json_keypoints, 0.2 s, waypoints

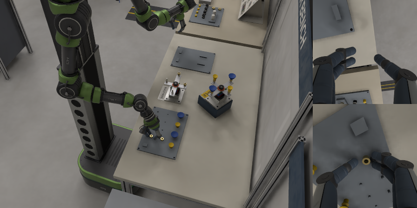R 369 -165 25, 0 0 -100, -96 27 0, 26, tips 0 -22 145, 12 21 146, -12 21 147. L 232 669 121, -1 0 -100, -98 22 1, 36, tips 0 27 145, 12 -26 147, -12 -26 146. Base. Camera 709 -1020 1374, -22 61 -76, 94 35 1
{"right": {"points": [369.1, -165.1, 144.9, 390.8, -171.4, 24.8, 346.9, -158.9, 24.9], "thumb": [0.0, -21.9, 145.4], "index": [11.5, 21.0, 146.4], "middle": [-11.5, 20.7, 146.7]}, "left": {"points": [233.1, 668.6, 241.0, 205.0, 674.8, 121.2, 259.7, 662.7, 120.8], "thumb": [0.0, 27.3, 145.3], "index": [11.5, -25.8, 146.8], "middle": [-11.5, -26.0, 146.4]}, "base": [0.0, 0.0, 0.000]}

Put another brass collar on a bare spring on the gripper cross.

{"right": {"points": [369.2, -165.3, 143.6, 385.1, -170.1, 23.5, 352.4, -160.8, 23.6], "thumb": [0.0, -16.9, 145.4], "index": [11.5, 12.0, 146.3], "middle": [-11.5, 15.7, 146.8]}, "left": {"points": [233.4, 668.5, 241.0, 205.5, 674.7, 121.2, 259.8, 662.6, 120.8], "thumb": [0.0, 27.2, 145.3], "index": [11.5, -25.9, 146.7], "middle": [-11.5, -26.1, 146.4]}, "base": [0.1, -0.1, 0.000]}
